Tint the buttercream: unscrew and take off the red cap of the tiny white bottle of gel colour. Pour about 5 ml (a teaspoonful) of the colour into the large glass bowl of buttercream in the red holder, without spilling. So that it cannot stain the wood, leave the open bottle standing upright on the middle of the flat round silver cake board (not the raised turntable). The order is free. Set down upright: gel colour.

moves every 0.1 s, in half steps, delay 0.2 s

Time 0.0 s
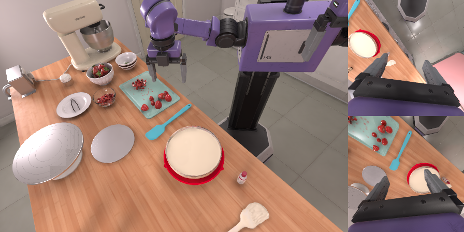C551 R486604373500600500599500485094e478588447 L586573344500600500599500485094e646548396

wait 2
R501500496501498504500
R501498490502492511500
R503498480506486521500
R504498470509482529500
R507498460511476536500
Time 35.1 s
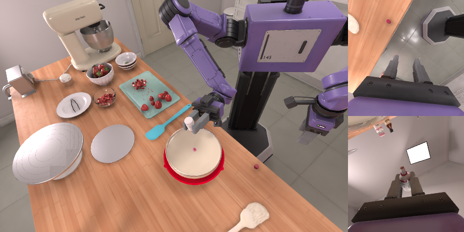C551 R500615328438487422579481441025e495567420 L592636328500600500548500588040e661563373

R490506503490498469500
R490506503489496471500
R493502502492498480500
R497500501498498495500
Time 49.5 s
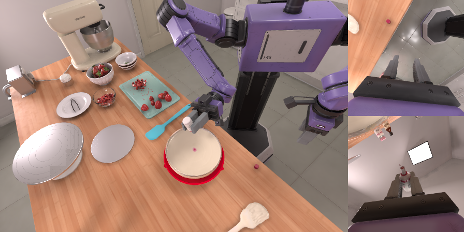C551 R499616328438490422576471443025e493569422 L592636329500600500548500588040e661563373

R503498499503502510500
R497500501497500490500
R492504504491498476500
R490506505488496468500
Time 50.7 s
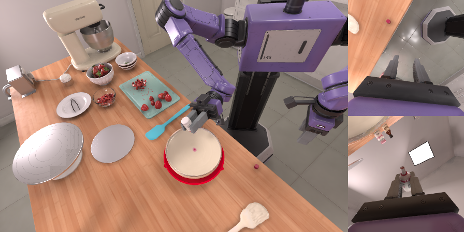C551 R499616328438491422576470443025e492569423 L592636329500600500548500588040e661563373

R503498499504502508500
R497502503497500490500
R492504504491498476500
R490506505490496469500
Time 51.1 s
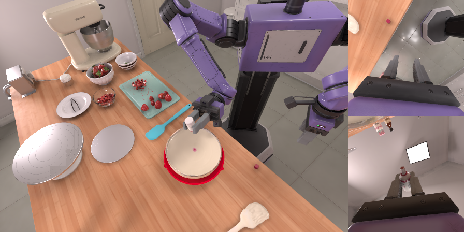C551 R500615328438487422578481441025e495567421 L592636329500600500548500588040e661563373

R490504503490496469500
R493502502492498480500
hold
R504498499503500510500
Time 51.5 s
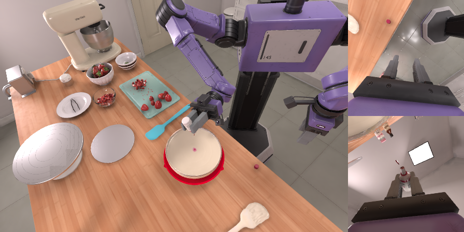C551 R499616329438493422575465444025e491571425 L592636329500600500548500588040e661563373

R509496499509502522500
R511494498510502531500e528476474
R510494497510504531500e529478472
R507496498507504522500
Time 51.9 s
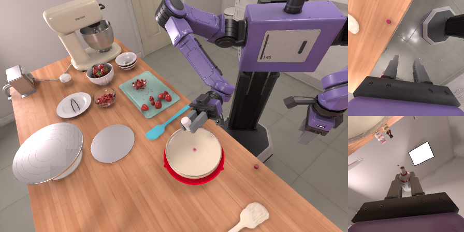C551 R499616329438491422576469443025e493569423 L592636329500600500548500588040e661563373

R503498499504502508500
R497502501497500490500
R493504502491496478500
R490504505490496469500
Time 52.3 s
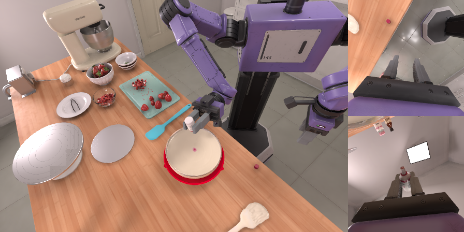C551 R500615328438487423578481441025e495567421 L592636329500600500548500588040e661563373

R490504505490496469500
R493502502493498478500
R498500499496500492500
R505498498503500510500
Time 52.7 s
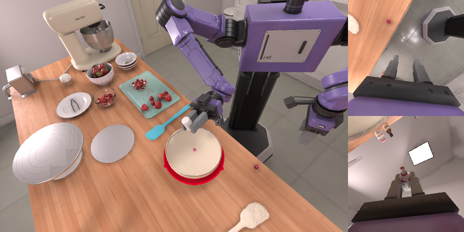C551 R498616329438494422574463444025e489572426 L591636329500600500548500588040e661564373

R509496499507502523500
R511494498510502531500
R510494497510504531500e529476472
R507496498507504522500
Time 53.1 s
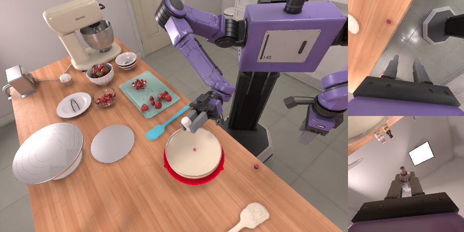C551 R499616329438491422576469443025e493569423 L592636329500600500548500588040e661563373

R503498499504502508500
R497502501497500490500
R492504504491496476500
R490506505490496469500
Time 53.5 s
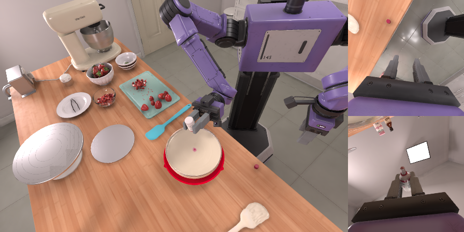C551 R500615328438487423578481441025e495567421 L592636329500600500548500588040e661563373

R490504505490496469500
R493502502492498480500
R497500501496500492500
R505498498503500510500
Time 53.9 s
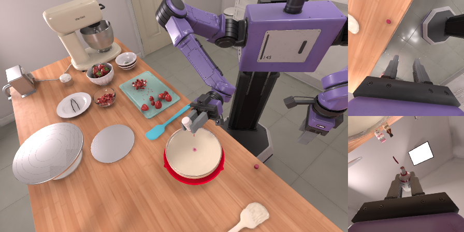C551 R498616329438493422574463444025e489572426 L591636329500600500548500588040e661563373

R510496497507502522500
R511494498510504531500
R510494497510504531500e529476472
R507496498509502522500
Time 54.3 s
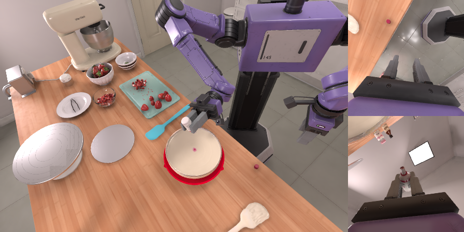C551 R499616328438491422576469443025e493569422 L592636329500600500548500588040e661563373

R503498499504502508500
R497502503497500490500
R492504504491498476500
R490506505490496469500
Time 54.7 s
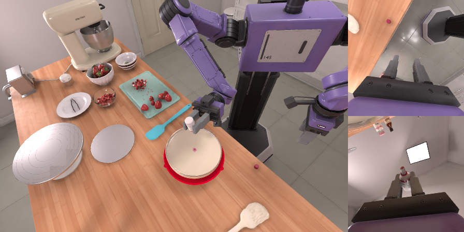C551 R500615328438487423578481441025e495567420 L592636329500600500548500588040e661563373

R490504503490496469500
R493502502492498480500
hold
R504498499503500510500
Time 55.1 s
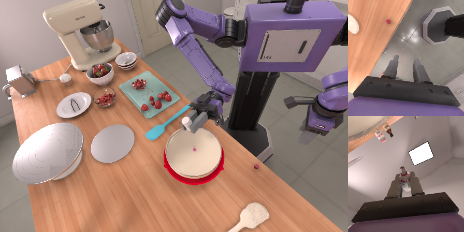C551 R499616329438493422575465444025e490571425 L592636329500600500548500588040e661563373

R509496499507502522500
R511494498510502531500
R510494497510504531500e531476471
R508496496507504522500e520486479
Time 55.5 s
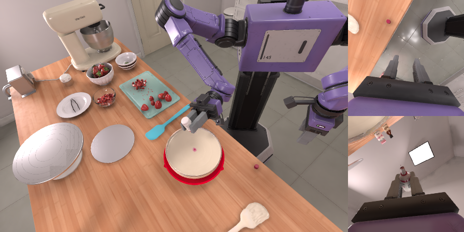C551 R499616329438491422576469443025e493569423 L592636329500600500548500588040e661563373

R503498499504502508500
R497502501497498490500
R492504504493496478500
R490504505490496469500
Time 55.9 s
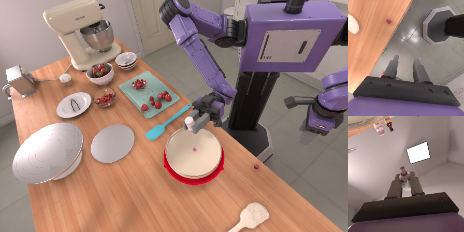C551 R500615328438487423578480441025e494568421 L592636329500600500548500588040e661563373

R490504505490498469500
R493502502493498478500
R498502499496500492500
R505498498503500510500
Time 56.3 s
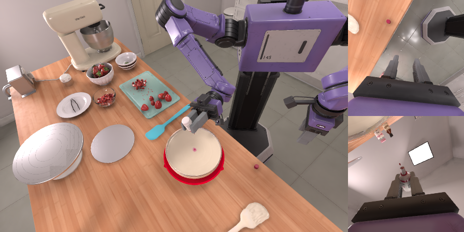C551 R498616329438494422574463444025e489572426 L591636329500600500548500588040e661563373

R507496498506502521500
R507496498506502519500
hold
R502498501
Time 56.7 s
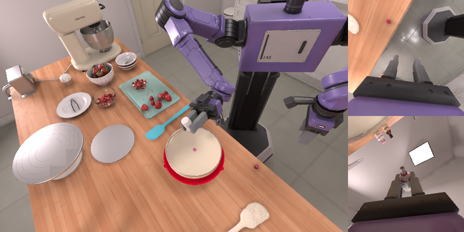C551 R499616328438491422576468443025e492569423 L592636329500600500548500588040e661563373

hold
hold
hold
R504498499504500512500
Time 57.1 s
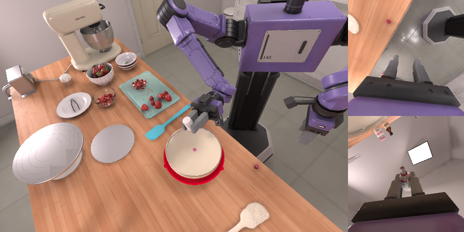C551 R499616328438490422576471443025e492569423 L592636329500600500548500588040e661563373

R507496498509502522500
R507496498507502522500
R504498499503502510500
R497502501497500490500e487514508
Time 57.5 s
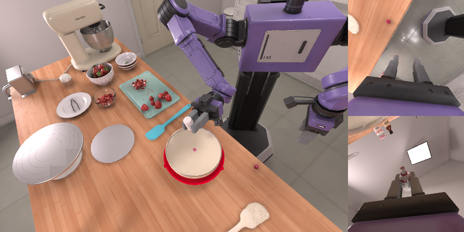C551 R500615328438488422578479441025e495567421 L591636329500600500548500588040e661563373

R493504502491498476500
R488506504488496468500
R490504505490496469500
R493502502493498478500
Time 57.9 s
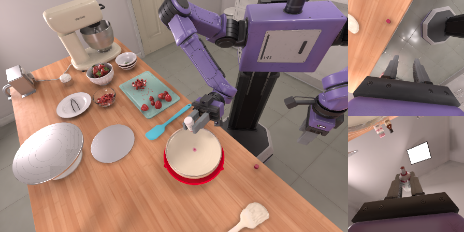C551 R500616328438490422577472442025e492570423 L592636329500600500548500588040e661564373

R500500500496500492500
R504498499503500510500
R507496498509502524500
R510494497510502531500
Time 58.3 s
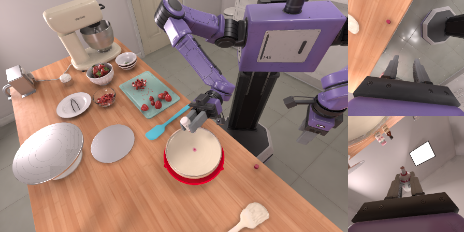C551 R498616329438494422574461444025e490572425 L592636329500600500548500588040e661564373

R510494497510504531500
R510496497507504522500
R504498499504502508500
R497502501497500490500
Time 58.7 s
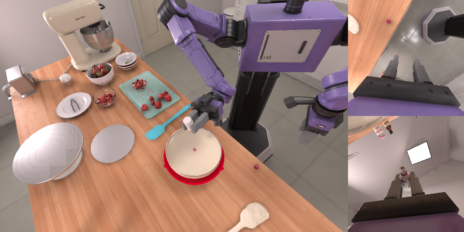C551 R500615328438487422578479441025e495567420 L592636329500600500548500588040e661564373

R492504504491496476500e468526525
R488504504490496469500
R490506505490496469500
R493502502492498480500
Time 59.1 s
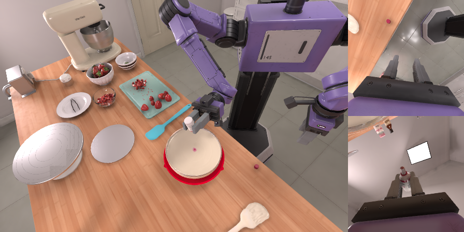C551 R500616328438490422577472442025e491570423 L592636329500600500548500588040e661563373

hold
R505496498503500510500
R509496499507502522500
R510494497510504531500
